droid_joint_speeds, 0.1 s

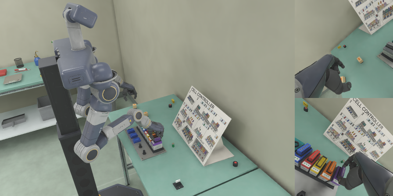R joints -9 -25 -13 118 -21 -59 26, 334 -121 90, 1 -1 -100, 100 -2 1, 16, tips 16 25 124, 16 68 125, 6 45 62, -10 43 56, -22 42 51. L joints 7 -15 31 121 31 -79 -38, 330 322 142, 0 0 -100, -100 7 -1, 32, tips 15 -14 124, 15 -79 126, 6 -43 74, -10 -40 66, -22 -39 59. Torso joints 681. Base. Camera -68 -1171 986, 29 82 -49, 92 -38 -9

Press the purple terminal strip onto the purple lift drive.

[0.00, -0.01, -0.01, 0.07, 0.00, -0.05, -0.01, 0.85, -0.005, -0.060, 0.010, -0.005, 0.057, 0.011, 0.000, 0.000, 0.000, 0.000, 0.000, 0.000, 0.000, 0.000, 0.000, -0.07, 0.43, -0.30, -0.35, -0.64, 0.23, 1.18, 0.66, 0.000, 0.000, 0.000, 0.000, 0.000, 0.000, 0.000, 0.000, 0.000, 0.000, 0.000, 0.000, 0.000, 0.000, 0.000, 0.000, 0.000, 0.000, 0.00]
